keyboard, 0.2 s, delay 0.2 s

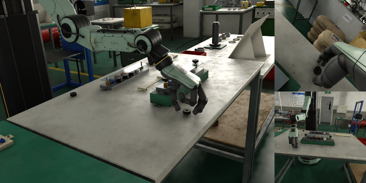R 145 410 856, 0 100 0, 92 0 -39, 44, tips 20 25 148, 31 88 150, 8 87 150, -13 49 80. Base. Camera 435, -2 37 93, 100 6 0

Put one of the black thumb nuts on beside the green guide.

> f1 x2 thumb 0 2 0 index 0 -2 0 middle 0 -1 0
